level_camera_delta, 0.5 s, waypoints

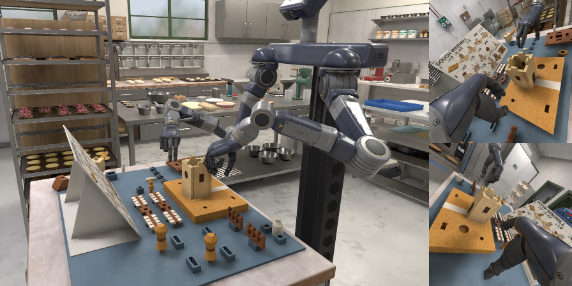R -155 427 1222, 1 95 -31, 5 -31 -95, 96, tips 15 -12 123, 23 106 124, 6 106 125, -10 40 66, -21 39 60. L 24 376 958, -3 99 15, 97 6 -22, 22, tips 15 -28 124, 24 -65 125, 6 -65 125, -10 -40 66, -22 -39 60. Base. Camera 1448, 0 28 96, 100 -1 0

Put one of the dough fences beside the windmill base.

R500500500t500500500i500500500r500500500l500500500 L544555438512435496499t500499500i500500500m500500500r500500500l500500500 B500500500
